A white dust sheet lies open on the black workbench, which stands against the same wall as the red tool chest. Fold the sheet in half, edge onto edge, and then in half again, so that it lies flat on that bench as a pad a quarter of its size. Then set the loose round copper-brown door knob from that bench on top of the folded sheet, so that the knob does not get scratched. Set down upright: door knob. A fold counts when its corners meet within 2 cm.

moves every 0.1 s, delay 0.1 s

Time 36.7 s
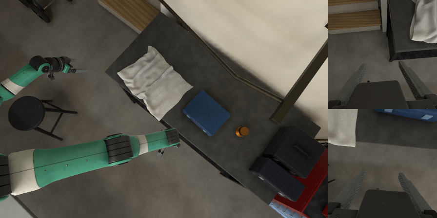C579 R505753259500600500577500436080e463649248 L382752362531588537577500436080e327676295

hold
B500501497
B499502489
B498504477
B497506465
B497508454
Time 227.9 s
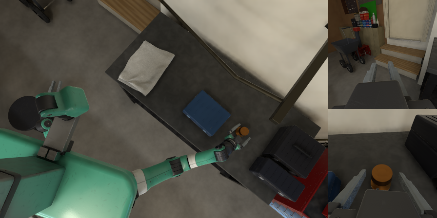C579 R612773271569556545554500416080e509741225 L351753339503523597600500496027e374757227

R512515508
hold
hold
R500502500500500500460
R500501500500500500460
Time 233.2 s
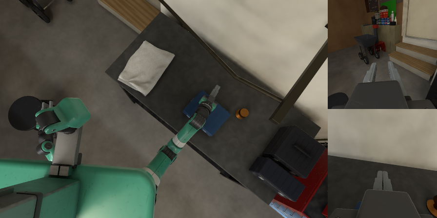C579 R572748328553535578583500444007e501750239 L340753309481522595598500520027e389757205

R543500452503502498540
R543501451503503497500
R543502450503503497533
R542503449504503497500
R541505448504503497512
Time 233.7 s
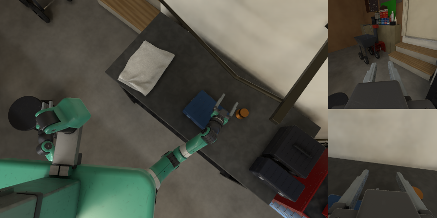C579 R589749308556529577581500441076e506751230 L340753309481523595598500520027e389757205

R538512449503501498500
R534520451501500499500
R529531455500498500500
R523537460499498500500
R515531471
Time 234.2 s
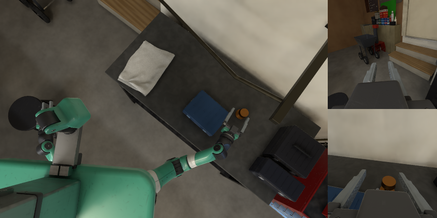C579 R602757290556527578581500442080e511751222 L340753309481523595598500520027e389757205

R508519483499499500500
hold
R501503499
hold
hold
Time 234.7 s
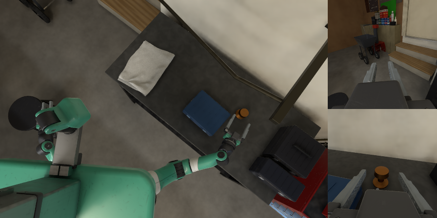C579 R604762285555528579582500443080e512750220 L340753309481523595598500520027e389757205

R507507509495500504500
R513514518489500508500
R519522526484500512500
R521527529482501513500
R521530529483501512500
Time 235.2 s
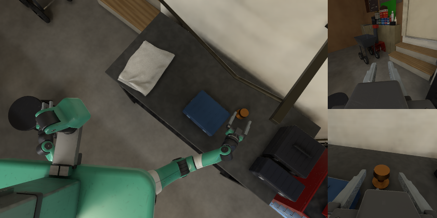C579 R609767292552542574582500443080e520744226 L340753309481523595598500520027e389757205

R519531527485501510500
R517528524490500507500
R514525520
R509517513
hold
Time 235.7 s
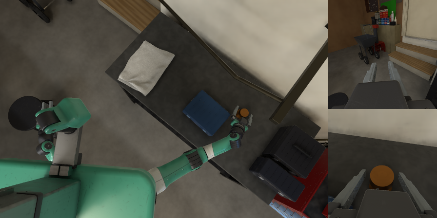C579 R615777301547556568582501443080e530733234 L340753309481523596598500520027e389757205

hold
R501502500499500500460
R500501500500500500460
R500500500500500500460
R500500500500500500460
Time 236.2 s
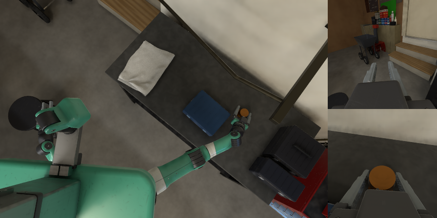C579 R616779302547557568582500443053e533729236 L340753309481523595598500520027e389757205

R500500500500500500460
R500500500500500500490
R500500500500500500490
R500500500500500500490
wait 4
R500496500
R500491500
R500485500
R500482500
R500485500500501499500
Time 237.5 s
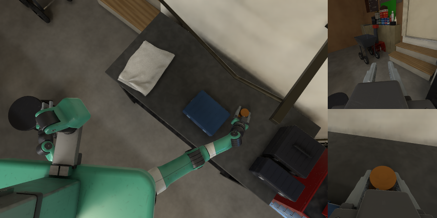C579 R616776302547557568582500443053e532730235 L340753309481523595598500520027e389757205

R500490500
hold
R500498500500500500500
hold
hold
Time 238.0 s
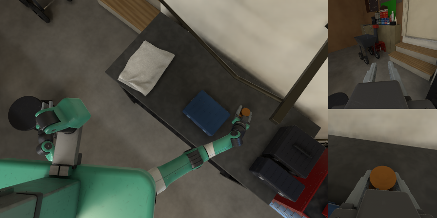C579 R616773301548556567582500442053e531731235 L340753309481523595598500520027e389757205

R500482502504499498500
R498464505507500495500
R490449513510501493500
R480446522510503493500
R466456533509504494500
R456467541508504495500
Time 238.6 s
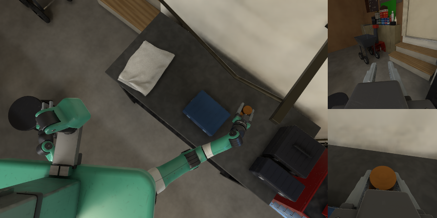C579 R614761304551548571581500441053e527736234 L340753309481523595598500520027e389757205

R447480546505501496500
R443489548503499498500
R440495548502497499500
R439497548501496500500
R438499547500495500500
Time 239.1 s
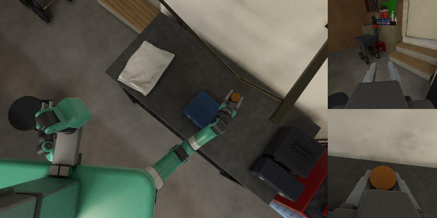C579 R594752321555541573580500440053e514743240 L340753309480522595598500520027e389757205

R438498547500495500500
R438499547500495500500
R438499547500495500500
R437500546500493500500
R435500545499491501500
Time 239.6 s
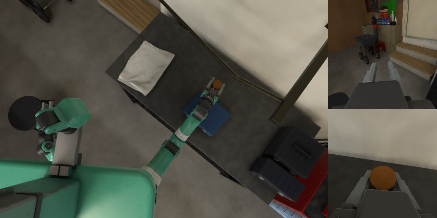C579 R568752341550541576584500445053e502745248 L340753309480522595598500520027e389757205

R433501542498488501500
R431502540498487501500
R430503537497486501500
R428504535497485501500
R427505532497485501500
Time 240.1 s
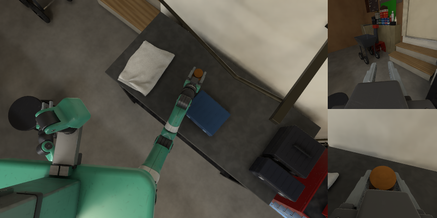C579 R543753356538544582591500458053e495744254 L340753309480522595598500520027e389757205

R427506530497485501500
R426507528498486501500
R425507526498486501500
R425509525497486501500
R425510524497485501500
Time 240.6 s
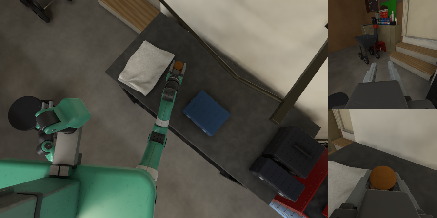C579 R514756368522547586597499476053e487743258 L340753309480522595598500520027e389757205

R427511524496486501500
R429513523496486501500
R433518520495487501500
R437523517495488501500
R440528514494489501500
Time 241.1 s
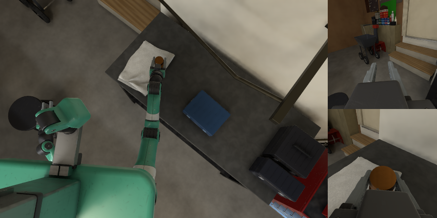C579 R490760376507551586600500492053e481739263 L340753309480522595598500520027e389757205

R444529512495490501500
R459522508496493500500
hold
R491506501
R498502500
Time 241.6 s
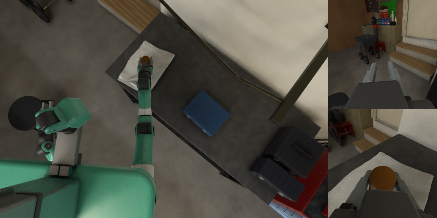C579 R470770380497556583600500504053e474734268 L340753309481522595598500520027e389757205

hold
hold
R500506501
R500512502
R500516502
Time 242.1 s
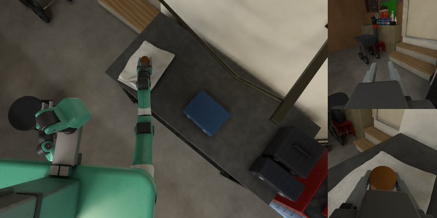C579 R470771380497556582600500504053e474734268 L340753309481523595598500520027e389757205

R500516501
R500514500
R500511500
hold
hold
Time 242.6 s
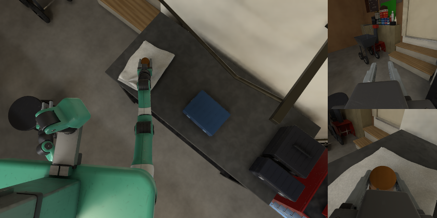C579 R470776381497556583600500504053e474733269 L340753309481523595598500520027e389757205

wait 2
R501501500
R501502500500500501527
hold
R500502500
hold
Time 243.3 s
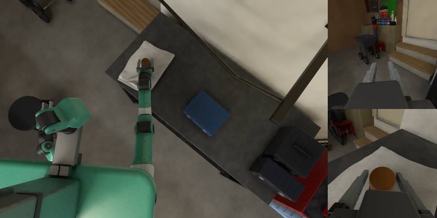C579 R470777381496556583600501504080e475733269 L340753309481522595598500520027e389757205

R500500499
R500489493
R501478484
R501468472504501500500
R501463461508501500500
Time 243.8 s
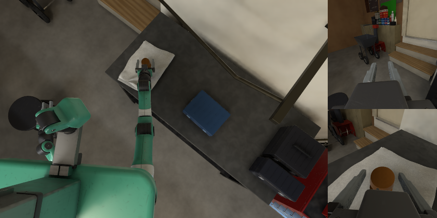C579 R470774378496556583600501504080e475735267 L340753309481523595598500520027e389757205

R501464450512501500500
R503466442514500500500
R506472437514501500500
R509477434512502500500
R512483432510503500500
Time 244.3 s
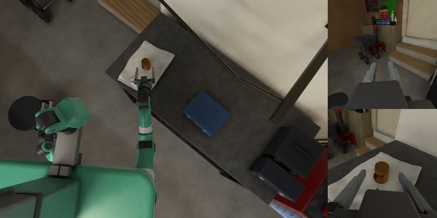C579 R471761359497543590600500503080e475750248 L340753309481523595598500520027e389757205

R515486432509503500500
R518489432508504500500
R519492435507503500500
R515494452505503500500
R509497472
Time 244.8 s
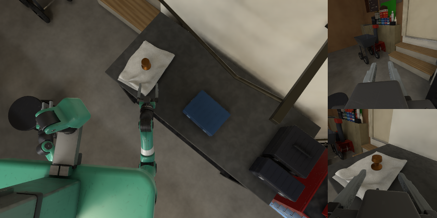C579 R478756331501533594600500499080e477759217 L340753309481523595598500520027e389757205

R504498489502501500500
hold
hold
hold
hold
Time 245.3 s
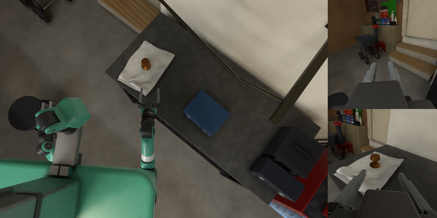C579 R479756328502532595600500498080e477760214 L340753309481523595598500520027e389757205

hold
hold
hold
hold
hold
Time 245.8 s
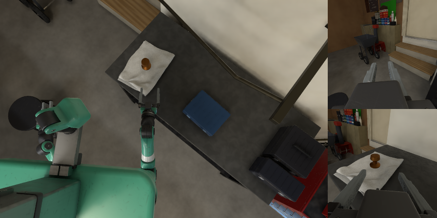C579 R479756328502531595600500498080e477760214 L340753309481523595598500520027e389757205

hold
hold
hold
hold
hold
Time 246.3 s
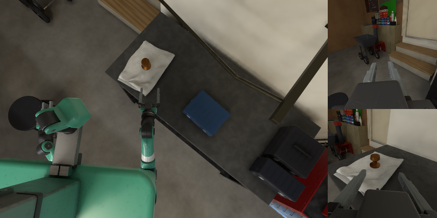C579 R479756328502531595600500498080e477760214 L340753309481523595598500520027e389757205

done
